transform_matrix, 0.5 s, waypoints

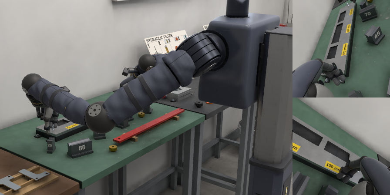R 582 -135 82, 0 0 -100, 98 -22 0, 48, tips 15 16 124, 24 79 125, 6 79 125, -10 40 66, -22 39 60. L 617 295 93, 0 -1 -100, -49 87 0, 48, tips 15 -16 124, 24 -79 125, 7 -78 125, -10 -40 66, -22 -39 60. Base. Camera -489 1329 689, 53 -79 -31, -83 -56 1
right matrix: 0.218 0.976 -0.001 0.582 0.976 -0.218 0.001 -0.135 0.001 -0.001 -1.000 0.082; gripper: 0.048; thumb: 0.015 0.016 0.124; index: 0.024 0.079 0.125; middle: 0.006 0.079 0.125; ring: -0.010 0.040 0.066; little: -0.022 0.039 0.060
left matrix: -0.873 -0.488 -0.004 0.617 -0.488 0.873 -0.007 0.295 0.007 -0.004 -1.000 0.093; gripper: 0.048; thumb: 0.015 -0.016 0.124; index: 0.024 -0.079 0.125; middle: 0.007 -0.078 0.125; ring: -0.010 -0.040 0.066; little: -0.022 -0.039 0.060
base: 0.000 0.000 0.000

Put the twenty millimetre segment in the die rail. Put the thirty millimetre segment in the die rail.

right matrix: 0.210 0.978 0.001 0.582 0.978 -0.210 -0.003 -0.135 -0.003 0.002 -1.000 0.079; gripper: 0.049; thumb: 0.015 0.015 0.124; index: 0.024 0.078 0.126; middle: 0.006 0.078 0.125; ring: -0.011 0.040 0.067; little: -0.021 0.040 0.060
left matrix: -0.871 -0.491 -0.001 0.617 -0.491 0.871 -0.006 0.296 0.004 -0.005 -1.000 0.079; gripper: 0.049; thumb: 0.015 -0.015 0.124; index: 0.024 -0.078 0.126; middle: 0.006 -0.078 0.125; ring: -0.010 -0.040 0.065; little: -0.021 -0.039 0.060
base: 0.000 0.000 -0.001
